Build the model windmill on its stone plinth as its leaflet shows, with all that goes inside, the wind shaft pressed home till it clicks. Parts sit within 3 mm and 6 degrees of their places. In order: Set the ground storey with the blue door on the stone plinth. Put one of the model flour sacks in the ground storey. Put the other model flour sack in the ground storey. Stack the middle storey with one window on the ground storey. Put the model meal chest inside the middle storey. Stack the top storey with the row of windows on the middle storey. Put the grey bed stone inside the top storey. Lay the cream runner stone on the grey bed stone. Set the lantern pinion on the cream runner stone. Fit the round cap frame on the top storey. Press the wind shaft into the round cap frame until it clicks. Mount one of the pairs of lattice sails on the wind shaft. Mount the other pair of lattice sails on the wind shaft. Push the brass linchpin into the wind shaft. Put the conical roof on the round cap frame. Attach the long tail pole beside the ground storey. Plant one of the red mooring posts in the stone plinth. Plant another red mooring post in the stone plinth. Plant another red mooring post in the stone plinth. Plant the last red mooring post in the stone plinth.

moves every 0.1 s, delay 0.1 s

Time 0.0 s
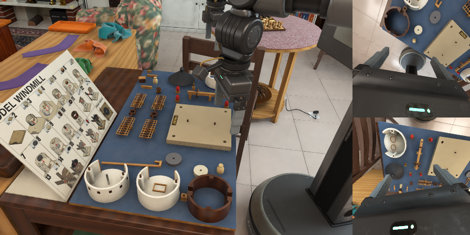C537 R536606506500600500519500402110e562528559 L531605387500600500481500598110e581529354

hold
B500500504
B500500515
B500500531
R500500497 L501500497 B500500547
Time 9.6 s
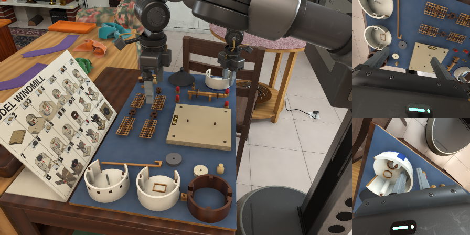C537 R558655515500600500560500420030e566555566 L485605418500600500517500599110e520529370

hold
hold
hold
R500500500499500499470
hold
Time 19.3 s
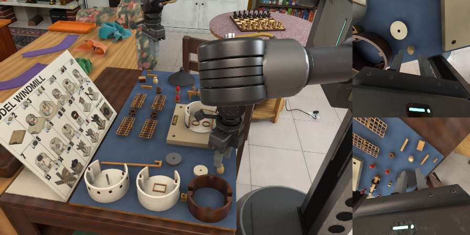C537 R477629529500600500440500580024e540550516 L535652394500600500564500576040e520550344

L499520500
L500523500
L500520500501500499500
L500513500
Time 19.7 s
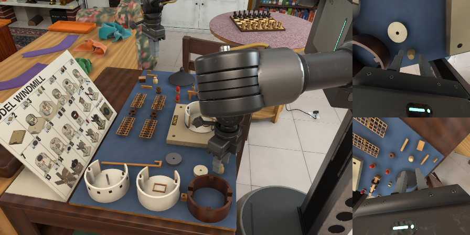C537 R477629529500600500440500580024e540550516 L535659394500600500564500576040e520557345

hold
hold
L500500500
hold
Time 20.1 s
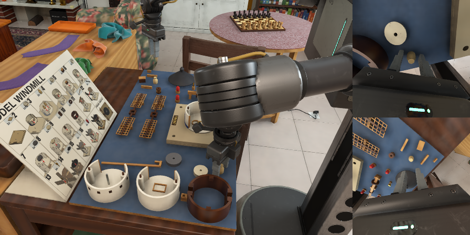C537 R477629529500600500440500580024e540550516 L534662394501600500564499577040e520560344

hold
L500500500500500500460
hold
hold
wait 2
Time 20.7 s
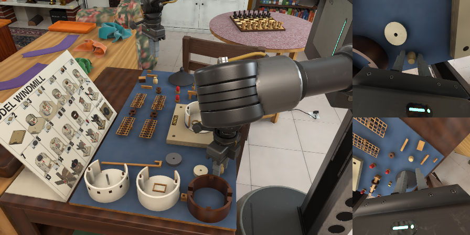C537 R477629529500600500440500580024e540550516 L534662394501600500564499577021e520560344

hold
L501494501
L500483504
L498470512
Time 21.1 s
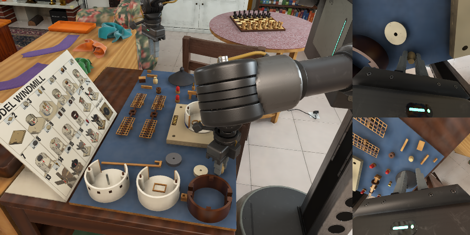C537 R477629529500600500440500580024e540550516 L535661394501600500564499577021e520559344

L496461526e494465524
L494457539
L493456548
L493462552500499500500
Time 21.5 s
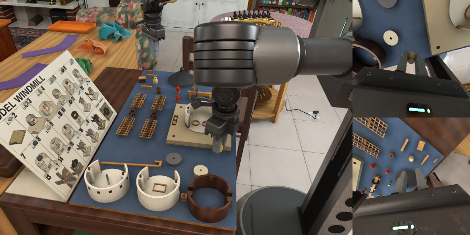C537 R477629529500600500440500580024e540550516 L533643408500600500564499577020e518544357

L492471557500499500500
L491484560e499489555
L490499562e501501560
L491514557500499500500e501512553
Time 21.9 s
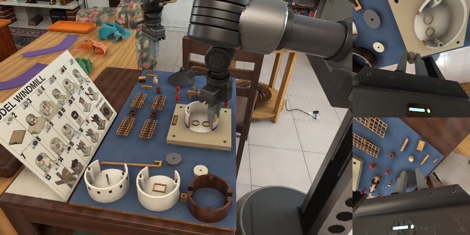C537 R477629529500600500440500580024e540550516 L529636431501600500564500577020e518539378

L494526544e501521542
L496532527e501526529
L498533511e499525513
L499527502
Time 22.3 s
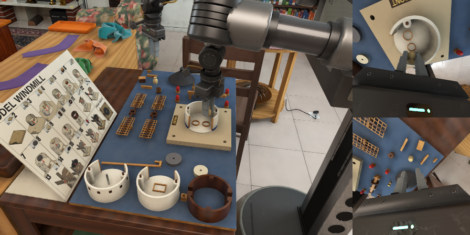C537 R477629529500600500440500580024e540550516 L528647444501600500563500578020e519548392

L500518499
L500509499
hold
L500501500
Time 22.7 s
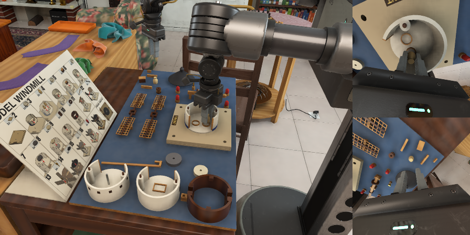C537 R477629529500600500440500580024e540550516 L528652444501600500563500578020e519552392

hold
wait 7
L500501499
L500502499501500501500
L500503500
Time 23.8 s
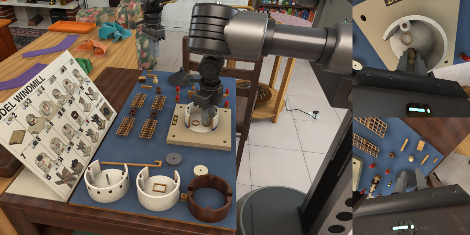C537 R477629529500600500440500580024e540550516 L528652444500600500563500578020e519552392

L500504500
L501504500
L501504500
L500504500
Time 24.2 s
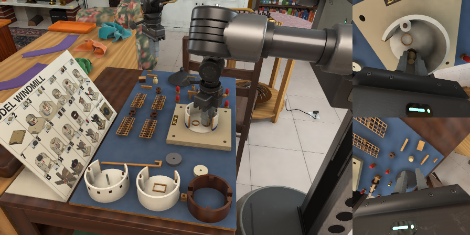C537 R477629529500600500440500580024e540550516 L528654444500600501563499578020e519553392

L500505500
hold
hold
hold
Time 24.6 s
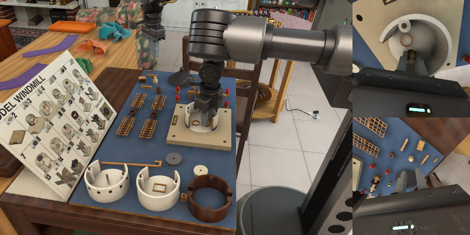C537 R477629529500600500440500580024e540550516 L528655444500600501563499578020e519554392

R500500500500500500516 L500500500500500500520
hold
hold
hold
R503502501500502501500 L500495500
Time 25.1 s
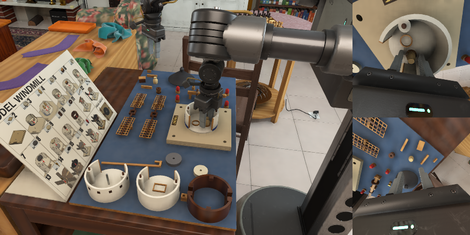C537 R477629529500600500440500580040e540550516 L528655444500600501563499578040e519554392

R508503502499507504500 L500483500
R509508502498513508500e516486558 L499468497
R504520501497520513500 L497454493e501463487
R499532499495525517500 L492449483e501458475
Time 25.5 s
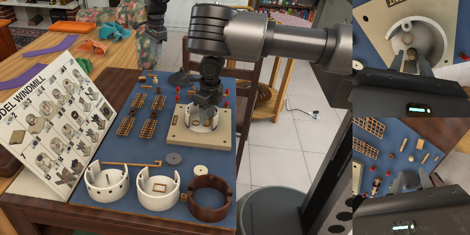C537 R479631529495600499448498585040e543547528 L527649444500600501563499578040e519550391

R495536498493527517500 L482453467e502461463
R493533498493523515500 L475465453
R493529498494518511500 L470473446
R495522498495512508500 L470482444
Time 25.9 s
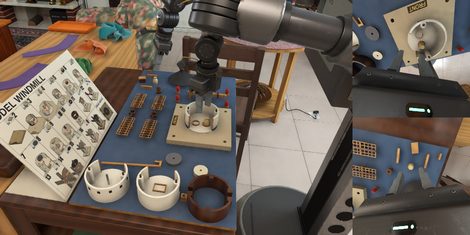C537 R477645529471596498483497599040e552558548 L520630430499600501563500578040e519533371

R498515499497506504500 L470489443e507492449
R500510500 L469494442e509494451
R499504500 L469498442499500500500e510497456
R500502500500500500500 L468502441e511501458
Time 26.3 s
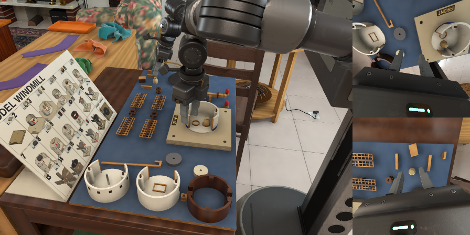C537 R476651529466594497491500600040e553562550 L507625407500600501563499578040e522531350

L468505441e511504462
L469506443e510505468
L473506449
L478505458
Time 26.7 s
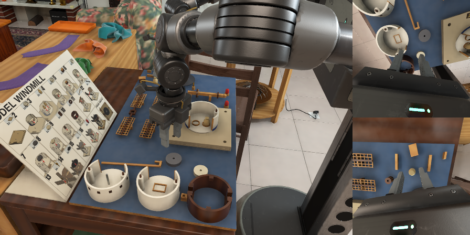C537 R476651529466594497491500600040e553562550 L494627384500600501563499578040e526533337

L485504472
L491502484
hold
hold
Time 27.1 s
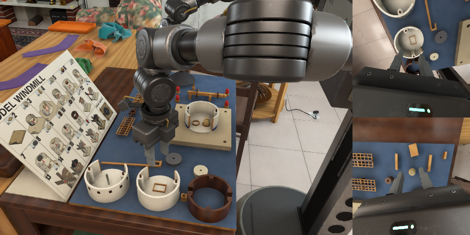C537 R476651529466594497491500600040e553562550 L488629374500600501563499578040e527534333

hold
hold
R500507499
R500515499
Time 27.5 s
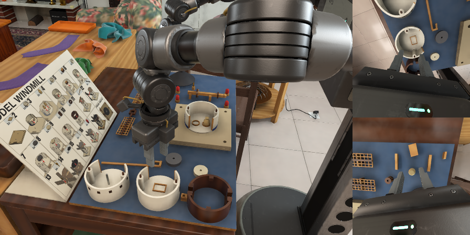C537 R476651529466594497491500600040e553562550 L488629374500600500563500578040e527534333

R501522500 L500500500
R500522501
R501519500
R500512500
